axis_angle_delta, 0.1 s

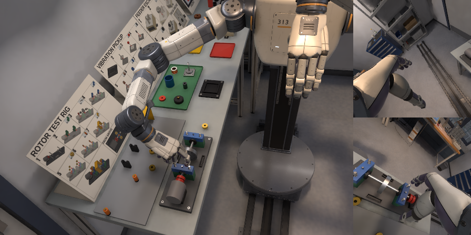R 566 -351 129, 1 0 -100, 5 100 0, 91, tips 15 -6 124, 24 99 126, 6 100 126, -10 40 66, -21 39 60. L 508 -6 487, 0 0 -100, -100 0 0, 96, tips 15 12 123, 21 -106 124, 4 -106 125, -13 -107 122, -28 -104 102. Base. Camera 1068 -37 948, -61 -32 -73, -30 94 -16

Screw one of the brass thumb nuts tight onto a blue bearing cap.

right position: 0.2 -5.4 -1.5; rotation: 0.00 0.00 -1.00 6.0; gripper: 9.1; thumb: 0.0 0.0 0.0; index: 0.0 0.0 0.0; middle: 0.0 0.0 0.0; ring: 0.0 0.0 0.0; little: 0.0 0.0 0.0
left position: 0.0 -0.1 0.0; rotation: 0.94 0.31 -0.15 0.1
base: 0.0 0.0 0.0
